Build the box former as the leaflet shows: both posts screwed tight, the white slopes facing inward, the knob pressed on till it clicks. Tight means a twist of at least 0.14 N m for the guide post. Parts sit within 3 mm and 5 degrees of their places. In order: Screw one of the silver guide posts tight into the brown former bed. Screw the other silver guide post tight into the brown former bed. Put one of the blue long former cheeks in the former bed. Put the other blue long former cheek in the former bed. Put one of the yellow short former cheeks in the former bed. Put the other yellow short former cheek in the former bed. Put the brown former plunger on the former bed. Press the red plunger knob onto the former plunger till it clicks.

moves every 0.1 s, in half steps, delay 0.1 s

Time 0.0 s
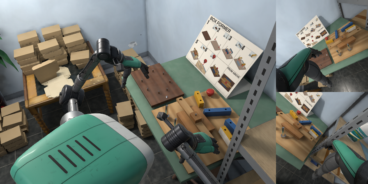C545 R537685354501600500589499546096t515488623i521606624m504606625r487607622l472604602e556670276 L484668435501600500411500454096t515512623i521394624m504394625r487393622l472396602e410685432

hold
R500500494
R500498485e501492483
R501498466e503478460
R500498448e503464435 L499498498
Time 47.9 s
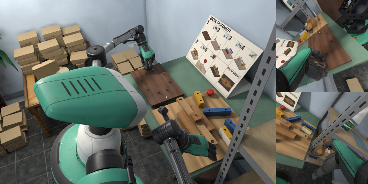C545 R534685352501600500598499520096t515488623i521606624m504606625r487607622l472604602e524658266 L496725529499600499451500587034t517477624i524429625m506428625r490460562l479461557e434674490

L500492500
L500480500l500500502
L500462500r500499501
L500444500r500499501
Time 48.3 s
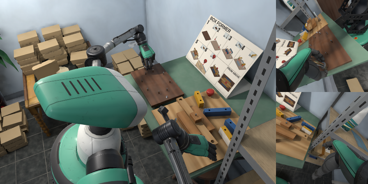C545 R534685352501600500598499520096t515488623i521606624m504606625r487607622l472604602e524658266 L496724529499600499451501587035t515478624i523429625m506428625r490461565l479461559e434674490

L500426500r500499501
L499416498
L501410496
L503410489
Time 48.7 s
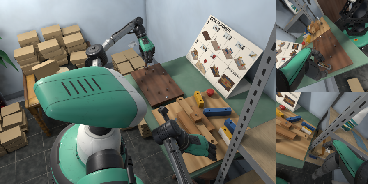C545 R534685352501600500598499520096t515488623i521606624m504606625r487607622l472604602e524658266 L496710529500600499451501587035t515478624i523429625m506428625r490460566l478461560e435672490

L510418470
L514432446t500503500i500496500m500497500
L521454419500498500500m500496500
L527472397500496500500t500503500e470538496
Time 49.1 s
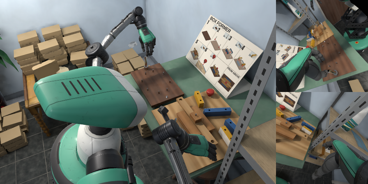C545 R534685352501600500598499520096t515488623i521606624m504606625r487607622l472604602e524658266 L498695525500600499451500587035t515478624i523429625m506428625r490460566l478461560e435670490

L531490381498494501500e469538492
L533498374
L535502372498496499500
L534506370498496499500
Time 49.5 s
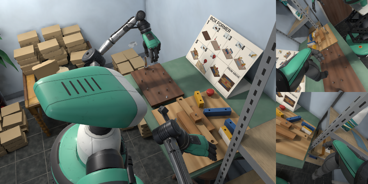C545 R534685352501600500598499520096t515488623i521606624m504606625r487607622l472604602e524658266 L503690504499600500449499586042t515481624i523425625m506424625r490460566l478461560e429678489

L536506369498494499500
L536504369
L536504369498496499500e503486503
L536504367498496499500
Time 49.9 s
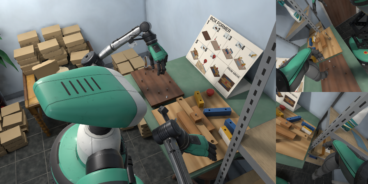C545 R534685352501600500598499520096t515488623i521606624m504606625r487607622l472604602e524658266 L511691475499600500446499584042t515481624i523425625m506424625r490460566l478461560e428681488

L534506368498494499500
L534502370498494499500
L534504370
L536506369498496499500
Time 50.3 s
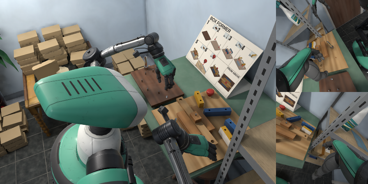C545 R534685352501600500598499520096t515488623i521606624m504606625r487607622l472604602e524658266 L518692449499600501443499582042t515481624i523425625m506424625r490460566l478461560e432675490

L534512376498496499500
L532522385498496499500e562436497
L527546403498496499500
L522568421
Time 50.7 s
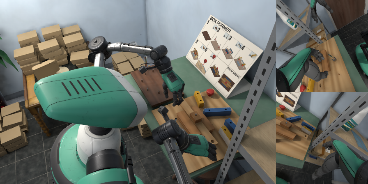C545 R534685352501600500598499520096t515488623i521606624m504606625r487607622l472604602e524658266 L524694424499600501441499581042t515481624i523425625m506424625r490460566l478461560e443660490

L514588446498498499500
L507600467498498499500
L503594482
L503576489
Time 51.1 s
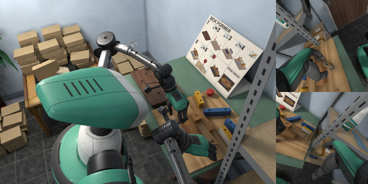C545 R534685352501600500598499520096t515488623i521606624m504606625r487607622l472604602e524659266 L527708413499600500440499580042t515481624i523425625m506424625r490460566l478461560e453655489

L501552496
L499530498e505514503
L500514500e502512501
hold
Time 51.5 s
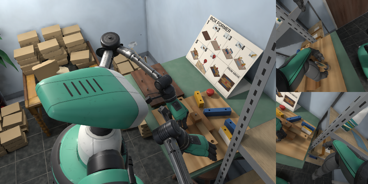C545 R534685352501600500598499520096t515488623i521606624m504606625r487607622l472604602e524659266 L527722411499600500440500580042t515481624i523425625m506424625r490460566l478461560e455657489

hold
L500498500
hold
L498502501
